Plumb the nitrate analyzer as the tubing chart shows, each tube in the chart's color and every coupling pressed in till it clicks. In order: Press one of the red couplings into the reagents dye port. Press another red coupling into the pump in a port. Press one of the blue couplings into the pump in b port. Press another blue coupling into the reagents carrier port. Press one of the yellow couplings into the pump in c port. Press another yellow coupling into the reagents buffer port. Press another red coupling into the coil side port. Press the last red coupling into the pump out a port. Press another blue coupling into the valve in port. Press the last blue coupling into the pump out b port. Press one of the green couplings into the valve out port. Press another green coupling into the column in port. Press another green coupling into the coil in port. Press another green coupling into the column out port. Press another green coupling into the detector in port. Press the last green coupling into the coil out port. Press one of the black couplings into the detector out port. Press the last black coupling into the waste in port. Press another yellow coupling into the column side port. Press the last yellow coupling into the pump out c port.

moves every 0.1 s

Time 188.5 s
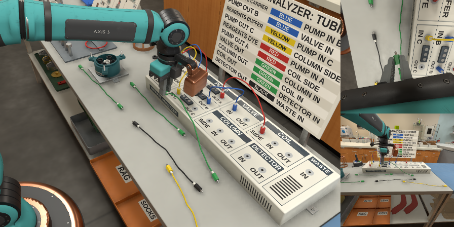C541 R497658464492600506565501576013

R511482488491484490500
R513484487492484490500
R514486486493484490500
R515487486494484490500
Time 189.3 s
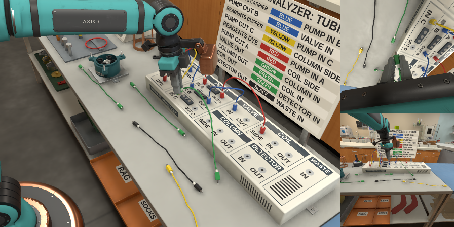C541 R507650454519598495529500596013

R516492487498484489500
R517493488499483489500
R517492488499483489500
R517492488499483488500
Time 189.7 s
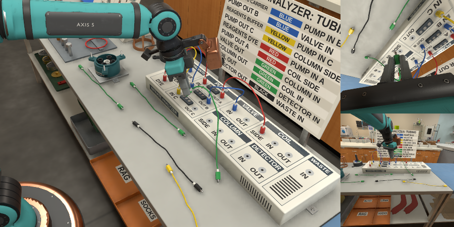C541 R514648450533594499508499600013

R517492488499484488500
R518494488500484488500
R520495489500484488500
R522496489501484487500
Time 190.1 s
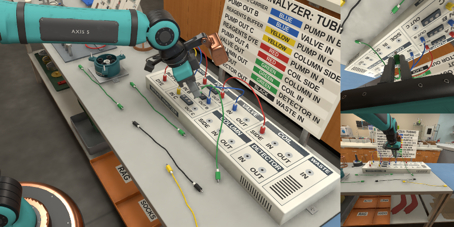C541 R521646445546588506487500599013

R523497490502485486500
R525500491503486486500
R528507495503488485500
R532516500504489484500
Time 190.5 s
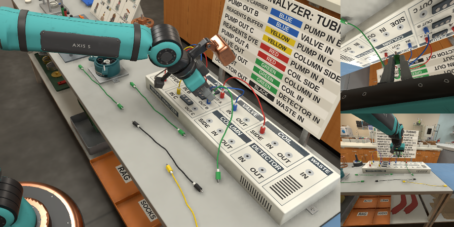C541 R531648443559579518470500595013

R534525505505491485500
R535529508505492486500
R535530510505494487500
R536528511505496488500
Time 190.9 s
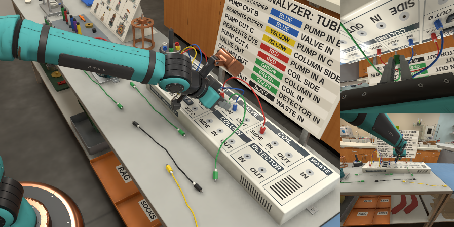C541 R545658445569566529461501592013

R537523511506498488500
R538518512505499489500
R533515510504500492500
R525513509502500495500
